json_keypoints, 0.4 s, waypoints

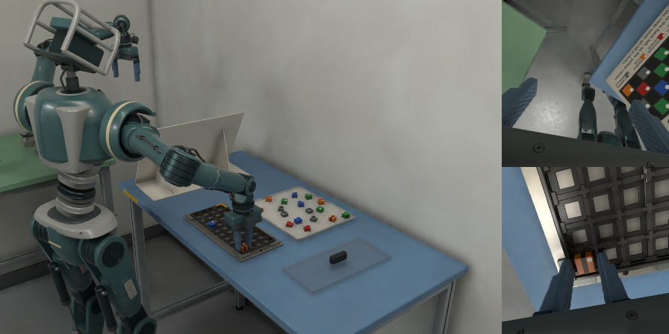R 191 -523 35, 1 0 -100, 94 -33 0, 29. L 479 250 408, 0 0 -100, 0 -100 0, 110. Base. Camera -972 -1333 910, 76 51 -40, 56 -83 0
{"right": {"points": [190.3, -523.2, 154.9, 167.8, -514.6, 34.8, 214.2, -530.7, 35.0]}, "left": {"points": [479.2, 250.5, 527.7, 479.3, 185.5, 407.7, 479.2, 315.5, 407.7]}, "base": [0.0, 0.0, 0.000]}

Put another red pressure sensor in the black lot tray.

{"right": {"points": [191.3, -524.3, 168.3, 167.5, -515.0, 48.2, 216.6, -532.5, 48.4]}, "base": [0.0, -0.2, 0.000]}
